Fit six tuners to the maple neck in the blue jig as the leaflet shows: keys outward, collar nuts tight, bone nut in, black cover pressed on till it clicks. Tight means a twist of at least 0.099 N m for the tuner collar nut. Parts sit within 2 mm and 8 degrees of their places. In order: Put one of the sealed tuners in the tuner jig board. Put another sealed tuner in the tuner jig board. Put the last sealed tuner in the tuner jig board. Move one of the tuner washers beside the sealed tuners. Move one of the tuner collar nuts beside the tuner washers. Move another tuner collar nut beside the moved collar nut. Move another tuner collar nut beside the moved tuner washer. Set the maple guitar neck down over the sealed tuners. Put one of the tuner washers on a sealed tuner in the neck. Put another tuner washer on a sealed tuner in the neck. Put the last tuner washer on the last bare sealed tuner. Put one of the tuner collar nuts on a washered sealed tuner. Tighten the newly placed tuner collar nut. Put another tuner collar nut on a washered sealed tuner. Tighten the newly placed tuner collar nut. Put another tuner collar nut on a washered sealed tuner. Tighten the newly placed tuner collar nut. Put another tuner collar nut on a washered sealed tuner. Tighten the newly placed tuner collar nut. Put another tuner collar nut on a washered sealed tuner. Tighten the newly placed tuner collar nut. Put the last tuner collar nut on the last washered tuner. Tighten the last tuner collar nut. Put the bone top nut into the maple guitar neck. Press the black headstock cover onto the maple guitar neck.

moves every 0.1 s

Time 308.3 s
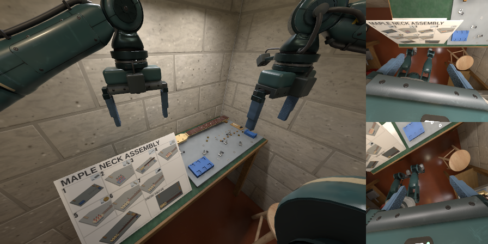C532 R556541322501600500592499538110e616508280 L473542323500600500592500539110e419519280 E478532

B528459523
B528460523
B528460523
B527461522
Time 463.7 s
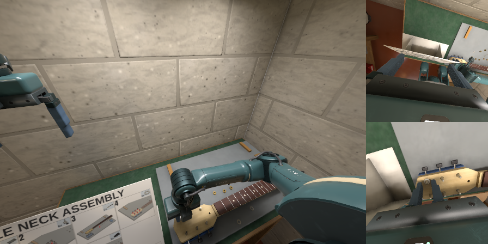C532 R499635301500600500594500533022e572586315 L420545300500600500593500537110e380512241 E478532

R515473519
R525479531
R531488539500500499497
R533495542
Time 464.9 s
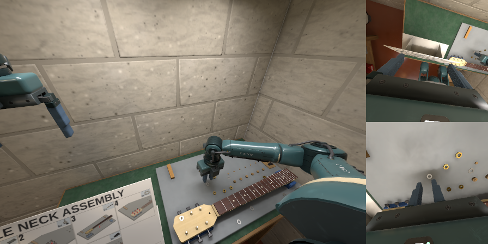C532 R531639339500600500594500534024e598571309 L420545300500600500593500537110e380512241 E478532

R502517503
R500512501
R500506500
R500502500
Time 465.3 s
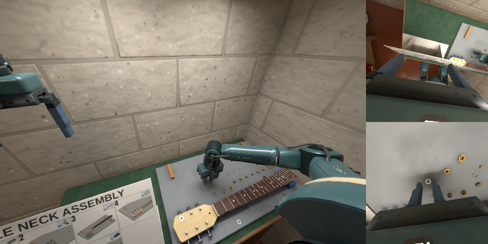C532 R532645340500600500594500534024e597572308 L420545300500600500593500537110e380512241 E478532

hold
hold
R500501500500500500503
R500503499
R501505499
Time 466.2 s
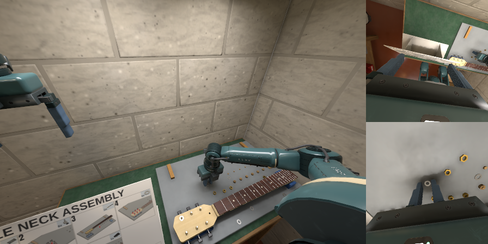C532 R532648340500600500594500534022e597573308 L420545300500600500593500537110e380512241 E478532

R500506500
R501506500
R501506500
R500500500
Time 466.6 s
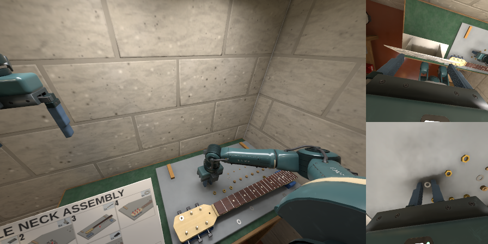C533 R534650338500600500594500534022e598575307 L422545298500600500593500538110e381513239 E478532

hold
hold
hold
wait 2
R500500500500500500490
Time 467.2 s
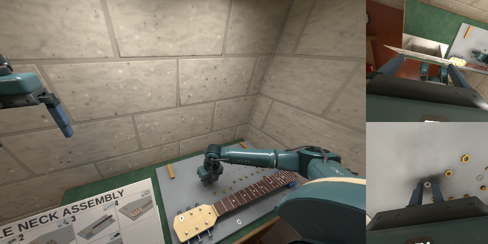C532 R532649340500600500594500534022e596574308 L420545300500600500593500537110e380512241 E478532

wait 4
R500500500500500500497
hold
hold
R500495500
R500489499
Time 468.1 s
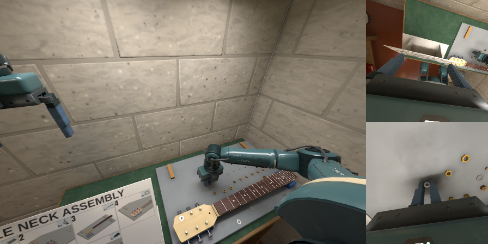C532 R532649339500600500594500534014e597574308 L420545300500600500593500537110e380512241 E478532

R498481496
R494475490
R487472481
R481473471
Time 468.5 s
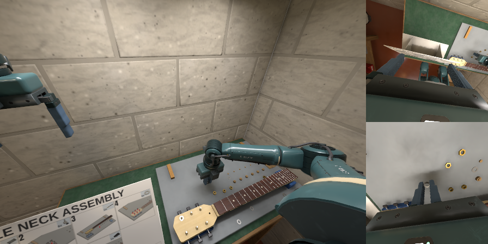C532 R529639335500600500594500534014e598571308 L420545300500600500593500537110e380512241 E478532

R477478464
R474483461
R473489460499500500500
R475493461
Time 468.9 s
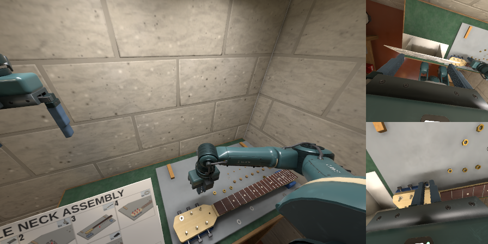C532 R519632320500600500594500534014e593574311 L420545300500600500593500537110e380512241 E478532

R478498465
R480501469
R484505476
R488508482
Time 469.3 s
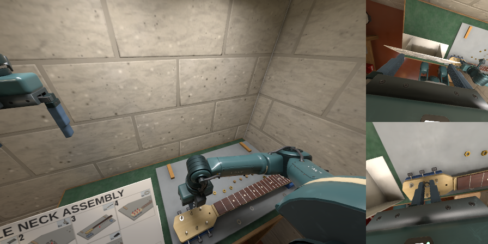C532 R510632307501600500594499534014e584580313 L420545300500600500593500537110e380512241 E478532

R493509490499500501500
R497508496
R500505499
hold
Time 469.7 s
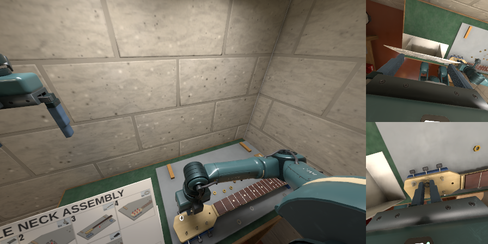C532 R508635304500600499594500534014e582582313 L421545300500600500593500537110e380512241 E478532

hold
hold
R500501501
R501503501
R501505500
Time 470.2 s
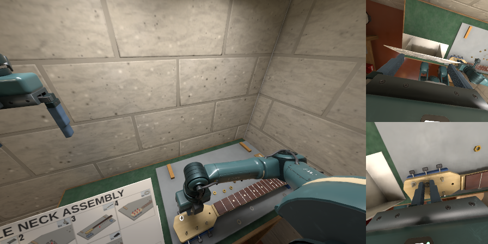C532 R509636305500600499594500534014e583582313 L420545300500600500593500537110e380512241 E478532

R500506500
R500506500
R500505499
R500505499
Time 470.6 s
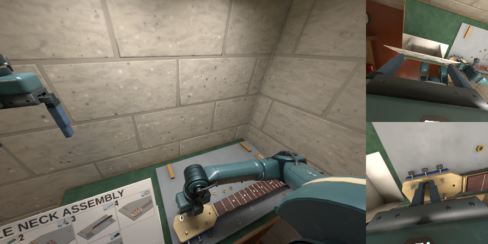C532 R509638304500600499594500534014e583583312 L420545300500600500593500537110e380512241 E478532

R500506500
R500506500
R500505500
R500504500
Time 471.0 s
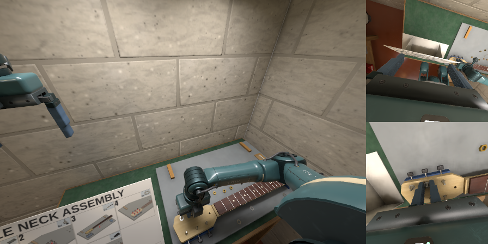C532 R509640304500600499594500534014e583584312 L420545300500600500593500537110e380512241 E478532

hold
R500500500
hold
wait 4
R500500500500500500508
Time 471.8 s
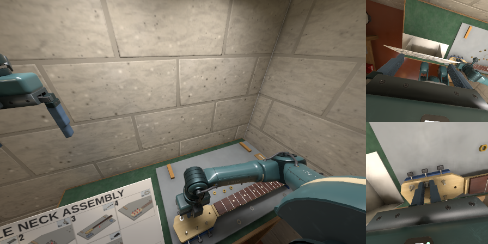C532 R509640304500600499594500534015e583584312 L420545300500600500593500537110e380512241 E478532

hold
hold
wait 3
R500494500
R500487500
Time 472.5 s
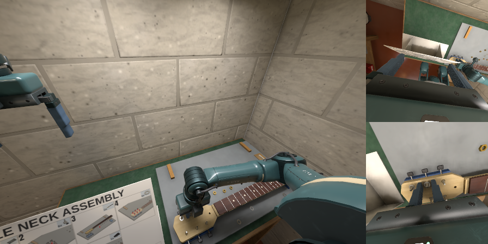C532 R509640304500600499594500534022e583583312 L420545300500600500593500537110e380512241 E478532

R500478501
R501471504501500500505
R505466515
R511466527500500499500
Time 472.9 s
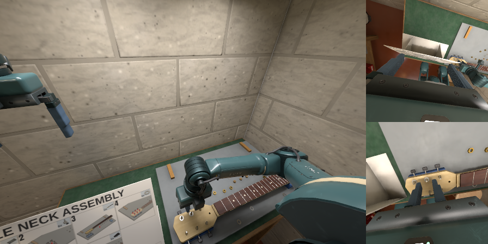C532 R509628307500600500594500533027e584579314 L420545300500600500593500537110e380512241 E478532

R519472536500500499497
R527481538
R537491528
R545498515
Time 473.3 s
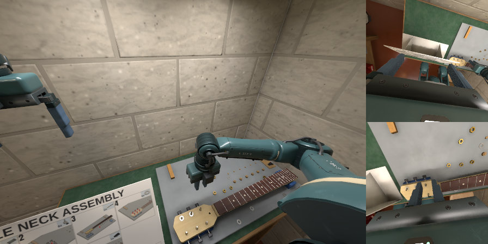C532 R520619321500600500594500533024e594569312 L420545300500600500593500537110e380512241 E478532

R548505498
R547511485
R544516476499500500500
R540519472
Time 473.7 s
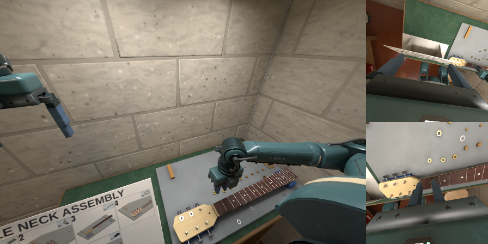C532 R540623316500600500594500534024e612559298 L420545300500600500593500537110e380512241 E478532

R535523470
R531526470
R525527475500501501500
R519527481
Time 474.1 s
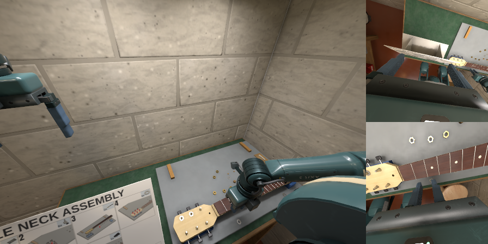C532 R553634305500600500594500534024e620550287 L420545300500600500593500537110e380512241 E478532

R512526487
R506522493
R502517497
R500511498
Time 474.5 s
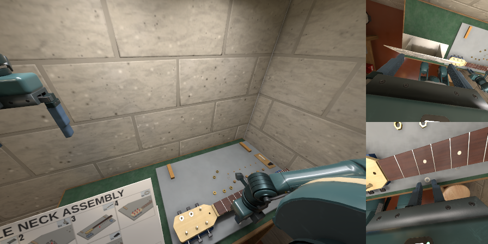C532 R557643301500600500594500533024e620551287 L420545300500600500593500537110e380512241 E478532

R500506500
hold
hold
hold
R500501500500500500503
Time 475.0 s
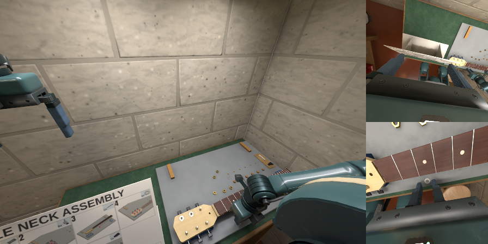C532 R557645301500600500594500533024e620552287 L420545300500600500593500537110e380512241 E478532

R500503500
R500505500500499500495
R500505500
R500505500
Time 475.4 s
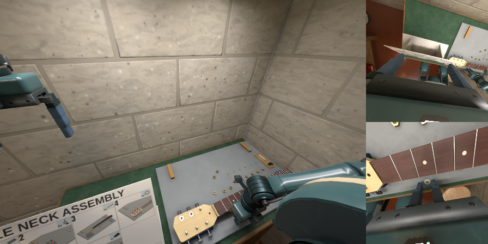C532 R557646301500600500594500534022e619553287 L420545300500600500593500537110e380512241 E478532

R500505500
R500505500
R500505500
R500505500
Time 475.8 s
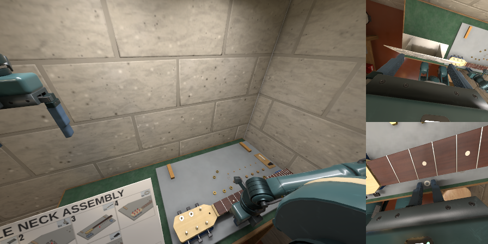C532 R557648301500600500594500534022e619554288 L420545300500600500593500537110e380512241 E478532

R500505500
R500505501
R500505501
R500500500
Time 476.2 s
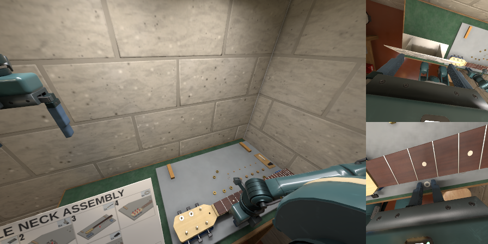C533 R558650300500600500594500534022e620556287 L422546298500600500593500538110e381513239 E478532

hold
hold
hold
hold
hold
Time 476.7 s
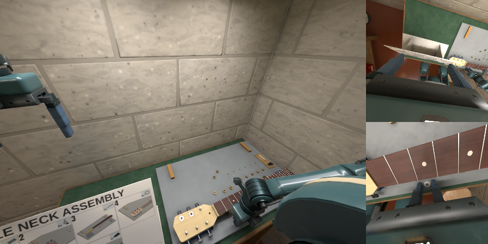C532 R557649301500600500594500534022e619555288 L420545300500600500593500537110e380512241 E478532

R500500501500499500490
hold
R499500501500500500500
hold
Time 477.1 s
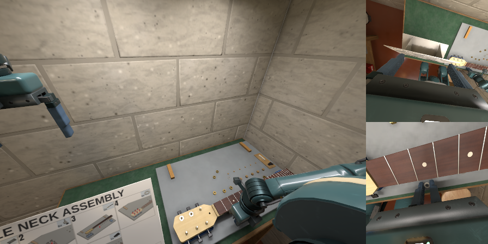C532 R557649301500600500594500535014e619555288 L420545300500600500593500537110e380512241 E478532

R500500500
hold
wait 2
R500494500
R499486501
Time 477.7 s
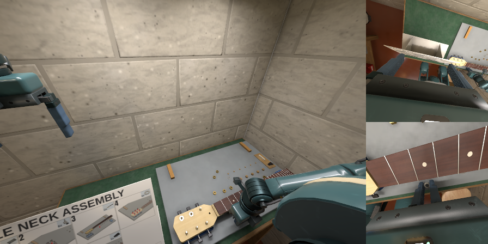C532 R557649301500600500594500535014e619554288 L420545300500600500593500537110e380512241 E478532

R496475503
R492467507
R483462514
R474461520
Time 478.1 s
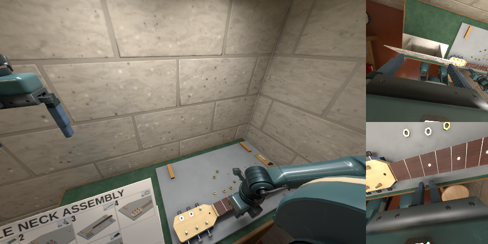C532 R553636304500600500594500534014e619551288 L420545300500600500593500537110e380512241 E478532

R464466523
R456472523500500499500
R449483516
R446493507
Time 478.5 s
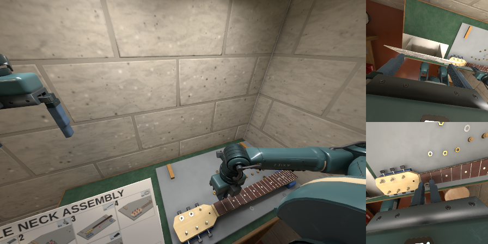C532 R535624312500600500594500534014e609563301 L420545300500600500593500537110e380512241 E478532

R453506496
R463516489
R476522487
R486523490
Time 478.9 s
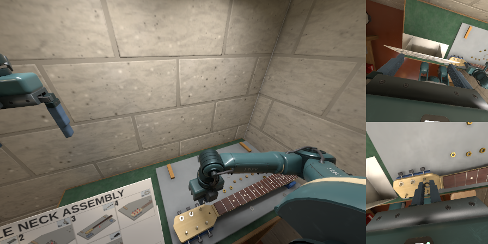C532 R519629309501600500594499534014e594576309 L420545300500600500593500537110e380512241 E478532

R494519495
R498513498
R500506500
hold
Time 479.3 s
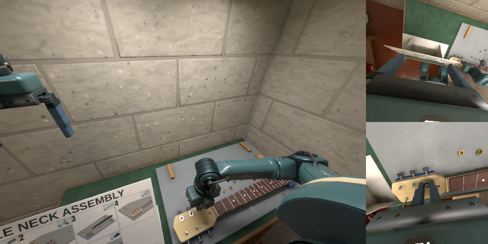C532 R518635308501600500594500534014e592579308 L420545300500600500593500537110e380512241 E478532

hold
R500500500
hold
R500502500
R500504500
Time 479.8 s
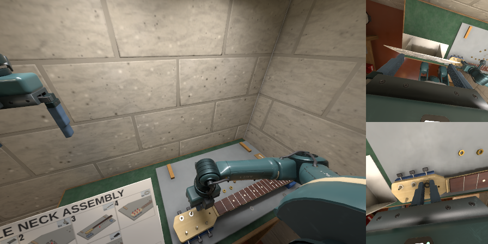C532 R518636308500600500594500534014e592579308 L420545300500600500593500537110e380512241 E478532

R500506500
R500506500
R501505499
R500505499
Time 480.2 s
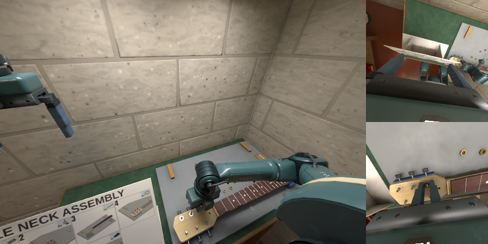C532 R518638308501600500594500534014e592580308 L420545300500600500593500537110e380512241 E478532

R500505500
R500505500
R500506500500500501497
R500506500
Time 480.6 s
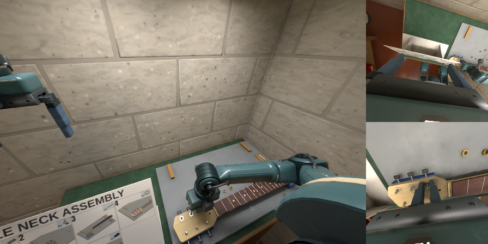C532 R518640308500600500594500534014e592581307 L420545300500600500593500537110e380512241 E478532

hold
R500500500
hold
hold
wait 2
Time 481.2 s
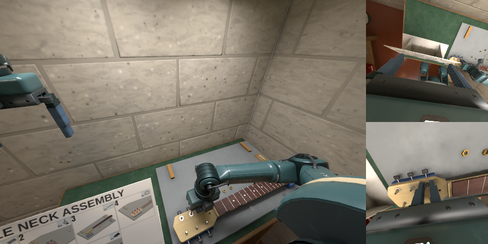C532 R518640308500600500594500534014e593581307 L420545300500600500593500537110e380512241 E478532

hold
R500500500500500500508
hold
hold
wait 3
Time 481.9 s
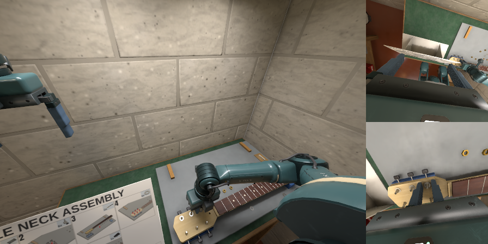C532 R518640308500600500594500534022e593581307 L420545300500600500593500537110e380512241 E478532

R500494500
R501487501500501500500
R505478505500502500500
R512474511500503500505
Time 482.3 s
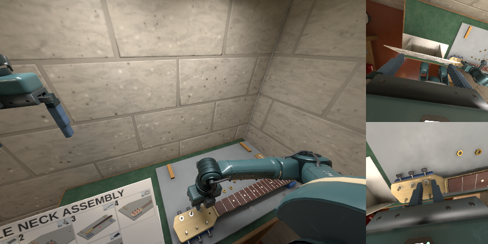C532 R519634309500600500595500532023e593579308 L420545300500600500593500537110e380512241 E478532

R524478522500505499500
R534485532500507499497
R540493538500509500500
R542498539500510500500
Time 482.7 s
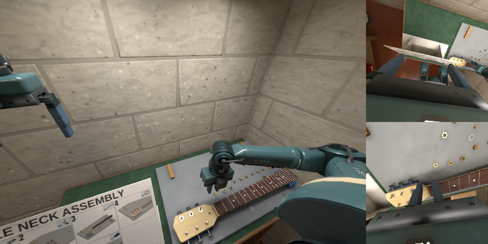C532 R534628322500600500598500522024e604568304 L420545300500600500593500537110e380512241 E478532

R542503539500510500500
R541506539500510500500
R541510538500509500500
R539514536500509499500
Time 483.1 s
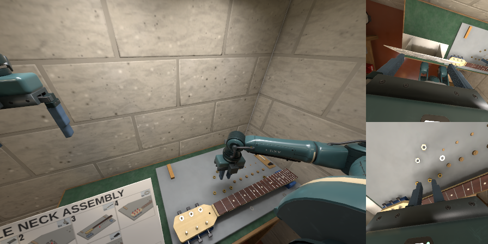C532 R551631338500600499600500508024e611561298 L420545300500600500593500537110e380512241 E478532

R534519531501508499500
R527522525501506500500
R519524517500504500500
R511523511500502500500
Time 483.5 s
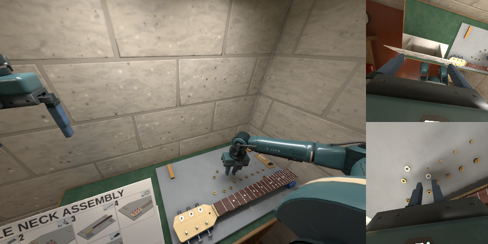C532 R562640347500600499600500500024e612561297 L420545300500600500593500537110e380512241 E478532

R505519505
R502512502
R500506500
hold
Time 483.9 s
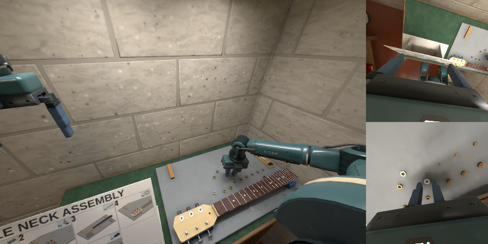C532 R563645348500600500600500500024e611563298 L420545300500600500593500537110e380512241 E478532

hold
hold
R500501500500501500503
R499503500
R499505500500500500497
